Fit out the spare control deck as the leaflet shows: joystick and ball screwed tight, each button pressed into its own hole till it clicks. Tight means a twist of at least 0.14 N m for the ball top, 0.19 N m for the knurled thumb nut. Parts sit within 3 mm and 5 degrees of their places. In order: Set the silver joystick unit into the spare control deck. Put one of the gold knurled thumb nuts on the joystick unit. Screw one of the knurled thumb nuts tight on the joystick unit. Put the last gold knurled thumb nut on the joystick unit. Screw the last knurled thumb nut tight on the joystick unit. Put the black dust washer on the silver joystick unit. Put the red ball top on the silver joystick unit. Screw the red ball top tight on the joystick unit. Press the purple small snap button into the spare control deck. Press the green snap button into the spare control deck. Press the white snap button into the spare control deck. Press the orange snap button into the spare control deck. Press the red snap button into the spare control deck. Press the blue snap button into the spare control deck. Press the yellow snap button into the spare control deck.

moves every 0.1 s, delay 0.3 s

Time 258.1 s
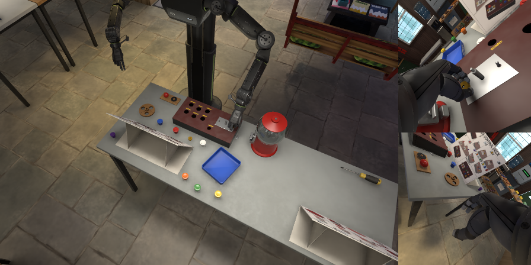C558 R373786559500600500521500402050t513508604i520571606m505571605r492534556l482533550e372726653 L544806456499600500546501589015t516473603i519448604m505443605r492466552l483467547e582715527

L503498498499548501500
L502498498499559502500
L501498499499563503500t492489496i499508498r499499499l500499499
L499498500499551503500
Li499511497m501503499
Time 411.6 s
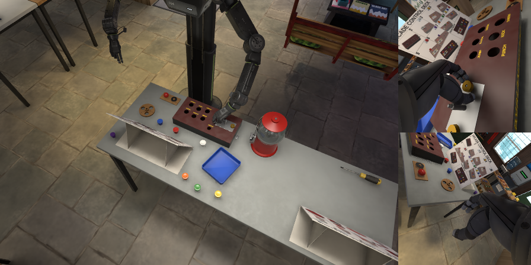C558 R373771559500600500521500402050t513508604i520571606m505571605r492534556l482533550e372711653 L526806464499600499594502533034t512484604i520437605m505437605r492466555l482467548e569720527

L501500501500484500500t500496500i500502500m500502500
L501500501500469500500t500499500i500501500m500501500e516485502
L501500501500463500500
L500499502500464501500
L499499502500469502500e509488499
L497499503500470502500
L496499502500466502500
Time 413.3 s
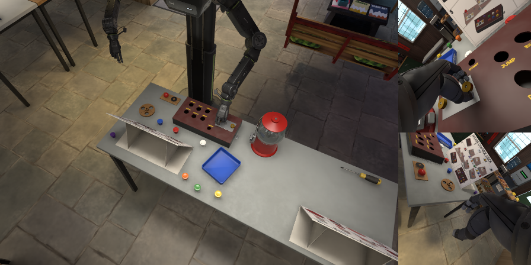C558 R373771559500600500521500402050t513508604i520571606m505571605r492534556l482533550e372711653 L526806465499600498538502592024t513480604i520442605m505444605r492466555l482467550e573724539

L502499501500527500500i500505500m500499499e501467465
L505499500500526499500i500505500e498475472
L506499499500526499500i500505500e496489485
L504499499500526500500t500491498i499504498m500505498r500500499e494503496
L502499500500528501500t501479494i498510495m500510496r500500498l500500498e491512501
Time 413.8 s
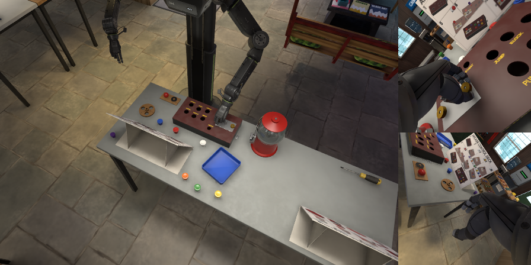C558 R373771559500600500521500402050t513508604i520571606m505571605r492534556l482533550e372711653 L525806465499600499560502580021t513480604i520448605m505446605r492466555l482467550e575716530

L501499500500530502500t503471489i496516493m500514494r500500497l501500498
L501499500500531502500t502474490
L500498501499527501500i497518494r500500498l501499498
L500498501499518501500i497519493r500500498
Lr500500498l500500498
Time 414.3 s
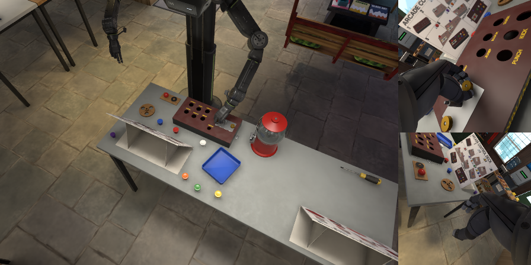C558 R373771559500600500521500402050t513508604i520571606m505571605r492534556l482533550e372711653 L526806465500600499584501555017t514476604i521447606m505447604r492466554l482467548e572716527

Lt499477491i496517493m499511495r500500498l500500498
Lt499481494i498515495m499509497r500500498
L501499501500501500500t499478492i498516494m499510496r500500498l500500498
Lt499475490i498517493m499511495
Lt499474489i497518493m499512494r499499498l500499498
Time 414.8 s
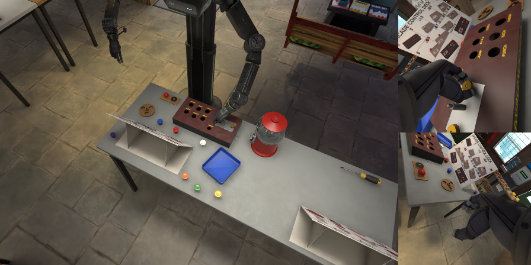C558 R373771559500600500521500402050t513508604i520571606m505571605r492534556l482533550e372711653 L526806464498600499594502534017t515477604i519447606m506448604r492467551l482466546e569719527

hold
Lt500485495i498510497m500507497r500499500l500499500
Lt501499500i501501500m501501500r501501501l500501501
L501499501500493500500t501501500i501499500m501499500l500501501
L501500501500477500500t500501500i500499500m500498500
L501500501500466500500t499501500i499498500m500498500
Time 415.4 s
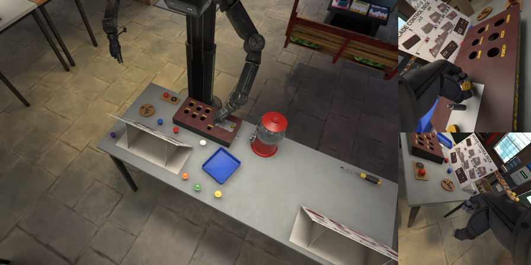C558 R373771559500600500521500402050t513508604i520571606m505571605r492534556l482533550e372711653 L526806465498600499594502533017t514477604i520447606m505448605r492466548l482465543e569719527

L500499501500464500500t500502500i499498500m500498500
L501499501500469500500t499507500i499493499m500493500r500500502l500500501
L500499501500473501500t499506500i499494498m500492500r499499504l501502502
L499499501499475502500t499503500i498496498m500495500l501501504e506502508
L497499501499470502500t499500500m500499500r499500502
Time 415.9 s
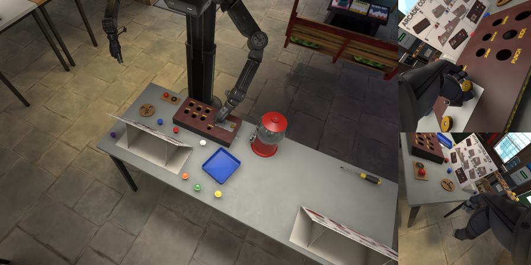C558 R373771559500600500521500402050t513508604i520571606m505571605r492534556l482533550e372711653 L527806465500600499580500560025t514480604i521441607m505444605r493467549l482466544e573716527

L498499501499463501500i499501500r500500502
L503499499499465500500t500497500i500499500r500500503l500500503
L507498498498475499500t501492499i500502500m500503499r500500501l500500501
L507499498498487499500t501484497i500507500m500507498r500499499l500499499
L504500499499496499500t502476492i499512498m499512496r500500497l500500498
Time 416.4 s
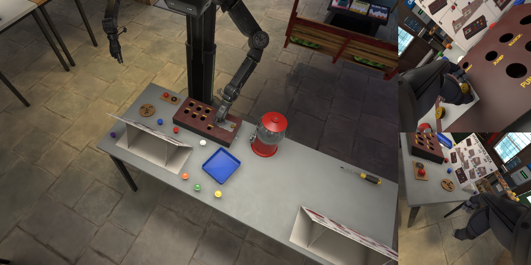C558 R374771558500600500521500402050t513508604i520571606m505571605r492534556l482533550e372711653 L524806465498600500552501586034t513484604i519436605m505438605r492466553l482467548e575717532

L502500500499501500500t499504501i500502501m500503501r500500501l500500501
L501499499500504500500i501502501m500497502
L500500499500510500500t499496499i500501500m500501500
L500500500500518500500t501480494i499509497m500508497r500500498l500499499
L501499500500523500500t503470489i498513496m500514495l501500498
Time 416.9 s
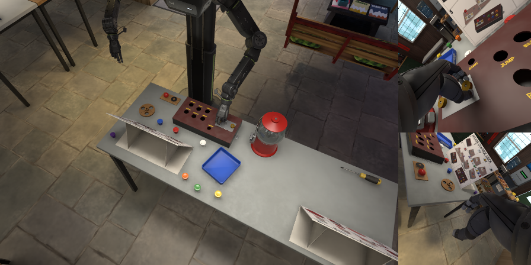C558 R373771559500600500521500402050t513508604i520571606m505571605r492534556l482533550e372711653 L526806465499600498539502592022t514477604i519442605m505444604r492466554l482467549e574724539

L501498500500525500500m500511496l501500498
L503498499500525500500m499511495r500500498l501500498e498466465
L504498498500523500500t500473489r500500498l500500498
L504498498499523500500m500511495r500500498
L503498498499524500500i499511496r500500498l500500498
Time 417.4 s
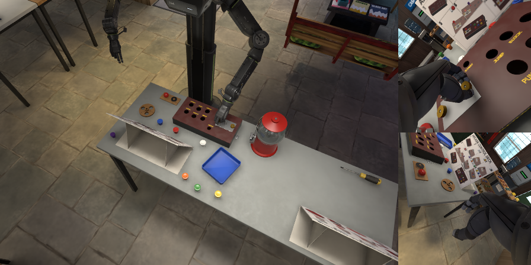C558 R374771559500600500521500402050t513508604i520571606m505571605r492534556l482533550e372711653 L526806465499600499560501580016t515476604i519447604m505446604r492466553l483467548e575717531

L501498498499527501500
L501498498499529501500t495475489m500511496r500500498l500499498
L500499498500530501500
L500499499500526501500
Lt493475489r500499499l500499499
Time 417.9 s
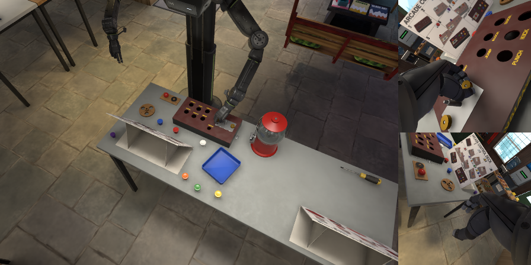C558 R373771559500600500521500402050t513508604i520571606m505571605r492534556l482533550e372711653 L526806465500600499582501557016t519474604i519446605m505446604r492466550l482467545e573714526

hold
hold
Lt491475489r499499499
hold
hold
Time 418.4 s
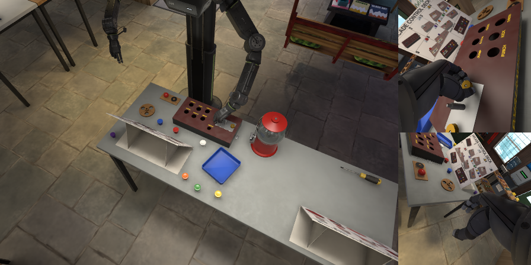C558 R373771559500600500521500402050t513508604i520571606m505571605r492534556l482533550e372711653 L527806465499600500594501534015t519474604i519446605m505446604r492465548l482465543e569718526

L500498499t495487496i499506498m500506498
L500498499499498500500t501500500i500500501m500501500r501500500
L500498499499485500500t500501500i500499500m500499500
L500499500500471500500t500501500i500499500m500498500e515484501
L501499501500466500500t499501500i500498500m500497500
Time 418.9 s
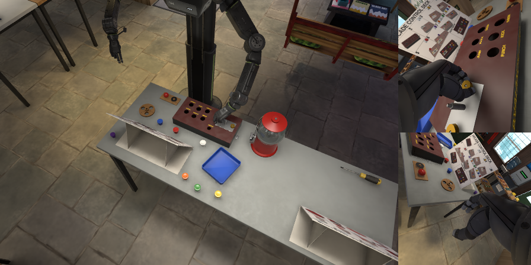C558 R373771559500600500521500402050t513508604i520571606m505571605r492534556l482533550e372711653 L527806465499600500594501534016t519475604i519445605m505446604r491465547l482465543e569718526

L500499502500470501500t499501500i500498500m500497500
L500499502499476501500t496506500i500494500m500495500r499500502l500501502
L499499502500479501500t494506500i500495500r499501503l501502503e503487493
L498499502500481501500t495504500i500498500m500497501r500502504l500501504
L497499503500479502500t496501500r500501505
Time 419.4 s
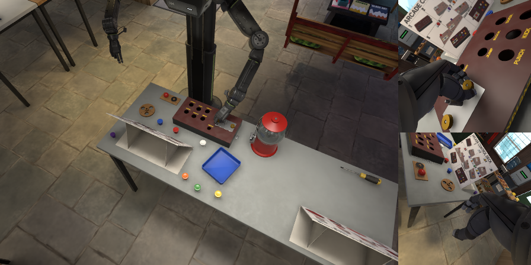C558 R374771559500600500521500402050t513508604i520571606m505571605r492534556l482533550e372711653 L527806464500600499578500563023t520478604i520442605m505443605r492465547l482465543e573713526

L497499502500473501500m500499500l500500502
L500499501499465501500r500499503
L505499499498468499500i500499500r500500502l500500501
Lt500499500i500501500m500501500l500500502
L507499498498490499500t500495500i500505500m500504500
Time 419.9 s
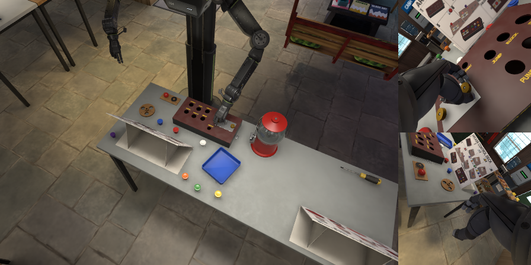C558 R373771559500600500521500402050t513508604i520571606m505571605r492534556l482533550e372711653 L525806465499600500558501582031t513483604i520439605m505439605r492466554l482467548e575713528

L504500499499498500500i500505500
L502500500500502500500t500495500i500505500m500504500
L501500501500505500500t500496500i500505500m500504500
L500499501500511500500t500501500i500505500m500504500
L500500501500519500500i501500500m500504500
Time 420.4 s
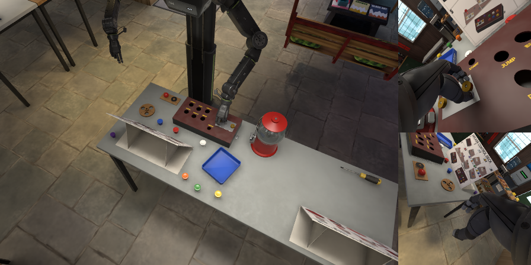C558 R373771559500600500521500402050t513508604i520571606m505571605r492534556l482533550e372711653 L526806465499600498538502593024t513479604i520443605m505442605r492466555l482467550e574722537

L501500501500523500500i500499500m501504501
L502500501500523500500t501490498i499505499m500503499
L503500501500522500500t501480494i498510497m500507496r500500498l501500498
L505500500500519499500t502473490i498514495m500510494e494476474
L505499498499517499500t502472489m500513493r500500497e496491488
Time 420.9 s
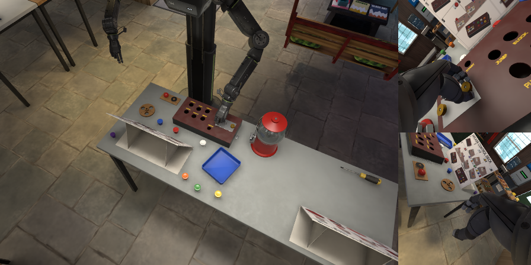C558 R373771559500600500521500402050t513508604i520571606m505571605r492534556l482533550e372711653 L526806465499600499555502583022t513480605i520445606m505446606r492466555l482467550e575717531

L504499498499516499500i498513495m499514494l500500498e499506503
L503499499499517500500r500500498e499513509
L502499499500521501500t498474489m499513494r500500498l500500498
L502498499500525502500i498515494r500500498
L502498499500528501500
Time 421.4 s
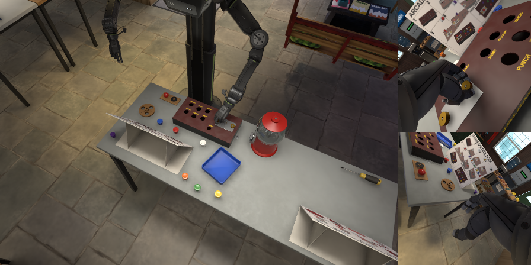C558 R373771559500600500521500402050t513508604i520571606m505571605r492534556l482533550e372711653 L526806465500600499574501567016t517476604i520447605m505447604r492467552l482467547e573710523

L502498499500528501500t495475489r500500498l500499498
L502498499500521501500
Lt492476490r500499498
hold
Lt490476490l500499499
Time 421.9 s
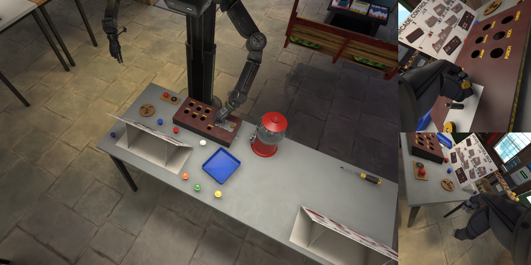C558 R373771559500600500521500402050t513508604i520571606m505571605r492534556l482533550e372711653 L526806465499600499592501540014t520474603i520447605m504448604r492467549l482466545e571716526

hold
Lt489476490r500499499
Lt492483494i498511497m501508497
Lt497495499i500503499m500503499r499500500
L501497499t500501500i500499500m500499500r500501501
L501492500i500499500m500499500
L501485500t499502500i500499500m500498500
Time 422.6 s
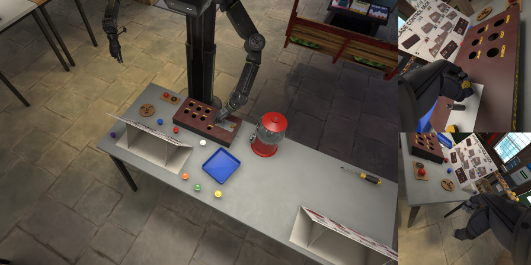C558 R373771559500600500521500402050t513508604i520571606m505571605r492534556l482533550e372711653 L526806465498600500594502533014t520474604i520447605m504447604r492465547l482465543e569717525

L500475501i500498500m500498500
L500469502t497506500i499494500m500494500r500500501l500500501
L500474502t495506500m501494500r500501502l501503503
L500484502500500500500t494505500r500499504l500501503
Lr500500503l500501504
